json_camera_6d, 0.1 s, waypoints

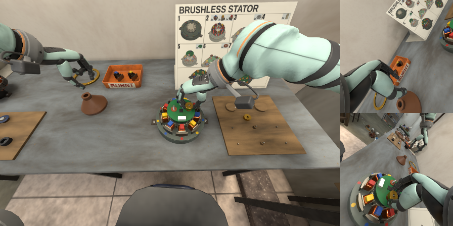R 61 -24 354, 2 55 84, -95 -24 18, 18, tips 12 24 104, 21 54 106, 6 55 105. L -249 -96 341, 2 55 84, -32 80 -51, 16, tips 13 -19 104, 13 -59 105, 6 -36 62. Base. Head 3 41. Camera 1231, -2 -54 -84
{"right": {"position": [0.061, -0.024, 0.354], "rotation": [-0.298, 0.803, -0.516, -0.954, -0.240, 0.178], "gripper": 0.018, "thumb": [0.012, 0.024, 0.104], "index": [0.021, 0.054, 0.106], "middle": [0.006, 0.055, 0.105]}, "left": {"position": [-0.249, -0.096, 0.341], "rotation": [0.948, 0.257, -0.185, -0.317, 0.798, -0.513], "gripper": 0.016, "thumb": [0.013, -0.019, 0.104], "index": [0.013, -0.059, 0.105], "middle": [0.006, -0.036, 0.062]}, "base": [0.000, 0.000, 0.000], "head": [0.059, 0.721]}

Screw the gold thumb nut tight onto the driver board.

{"right": {"position": [0.060, -0.024, 0.354], "rotation": [-0.793, 0.519, -0.320, -0.609, -0.658, 0.443], "gripper": 0.004, "thumb": [0.014, 0.039, 0.099], "index": [0.019, 0.045, 0.102], "middle": [0.005, 0.047, 0.102]}, "left": {"position": [-0.249, -0.096, 0.341], "rotation": [0.949, 0.258, -0.184, -0.316, 0.798, -0.514], "gripper": 0.016, "thumb": [0.014, -0.019, 0.104], "index": [0.013, -0.059, 0.105], "middle": [0.005, -0.037, 0.062]}, "base": [0.000, 0.000, 0.000], "head": [0.062, 0.736]}
